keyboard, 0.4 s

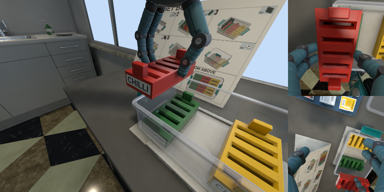R 294 -29 159, 0 100 0, -43 0 -90, 99, tips 0 -59 145, 12 57 147, -12 57 147. L 41 67 207, 0 100 0, 70 0 -72, 62, tips 0 40 146, 12 -39 147, -12 -39 147. Base. Head 15 35. Camera 208, 0 58 81, 100 0 0

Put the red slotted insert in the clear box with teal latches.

L> d66 f7 s63 x15
